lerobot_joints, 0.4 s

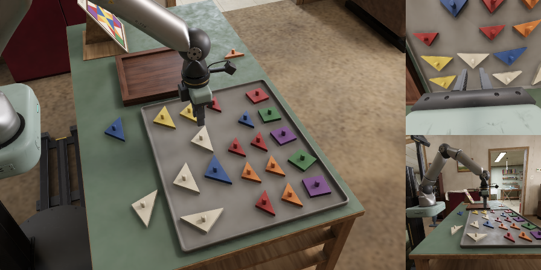R joints 18 38 3 93 -2 50 -14, 578 -150 103, 0 1 -100, 0 -100 -1, 28. Torso joints 484. Base. Camera 393 -888 800, 18 68 -71, 95 -30 -5
{"j1.pos": 18.1, "j2.pos": 37.6, "j3.pos": 3.4, "j4.pos": 93.1, "j5.pos": -2.4, "j6.pos": 49.5, "j7.pos": -13.8, "grip.pos": 25, "t1.pos": 484.1, "forward.pos": 0.0, "left.pos": 0.0, "turn_left.pos": 0.0}

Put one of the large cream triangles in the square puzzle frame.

{"j1.pos": 17.8, "j2.pos": 41.3, "j3.pos": 3.2, "j4.pos": 93.7, "j5.pos": -2.6, "j6.pos": 45.1, "j7.pos": -13.5, "grip.pos": 25, "t1.pos": 484.1, "forward.pos": 0.0, "left.pos": 0.0, "turn_left.pos": 0.0}
